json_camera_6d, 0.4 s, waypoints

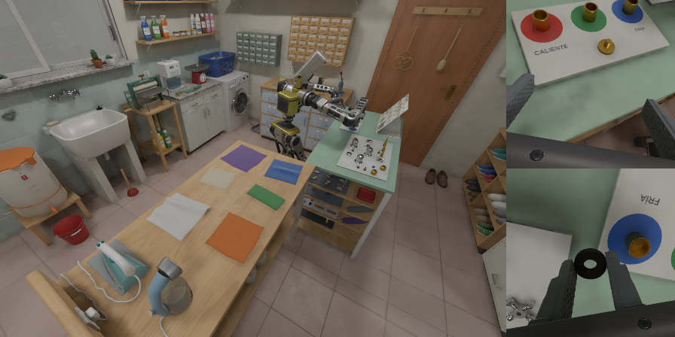R 905 -389 1864, 0 78 63, 10 -62 78, 31. L 867 -597 2104, 33 93 -15, -90 27 -34, 110. Base. Camera 1797, 1 -78 -63
{"right": {"position": [0.905, -0.389, 1.864], "rotation": [-0.995, -0.063, 0.072, 0.096, -0.623, 0.776], "gripper": 0.031}, "left": {"position": [0.867, -0.597, 2.104], "rotation": [0.279, -0.249, -0.928, -0.900, 0.269, -0.342], "gripper": 0.110}, "base": [0.000, 0.000, 0.000]}

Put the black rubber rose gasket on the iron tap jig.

{"right": {"position": [0.908, -0.484, 1.975], "rotation": [-0.936, 0.217, -0.278, -0.353, -0.586, 0.729], "gripper": 0.026}, "left": {"position": [0.867, -0.598, 2.104], "rotation": [0.278, -0.250, -0.928, -0.900, 0.269, -0.342], "gripper": 0.110}, "base": [0.000, 0.000, 0.000]}
